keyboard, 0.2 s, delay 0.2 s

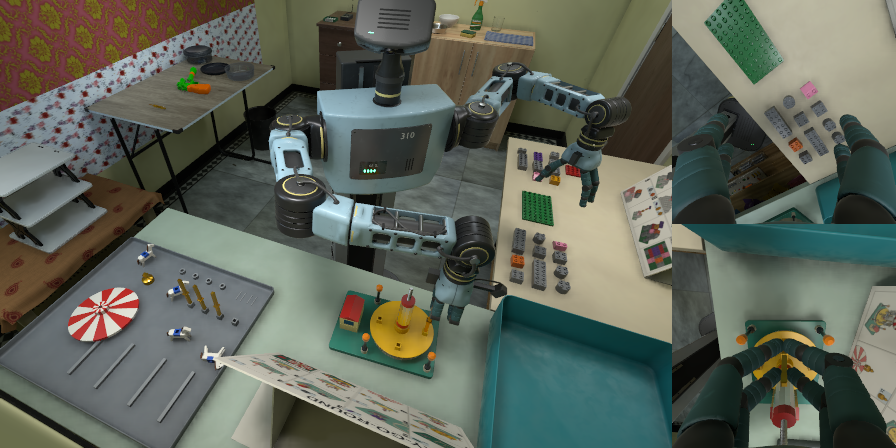R 231 651 417, -1 100 2, -29 2 -96, 0, tips 19 -7 130, 19 6 130, -19 10 131, -19 -10 131. L 641 598 784, -1 100 0, 54 0 -84, 112, tips 19 66 131, 19 -66 131, -19 -66 131, -19 66 131. Base. Camera 1575, 0 69 73, 100 -1 0

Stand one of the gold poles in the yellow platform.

R> z20 index 0 0 1 middle 0 0 1 ring 0 0 1
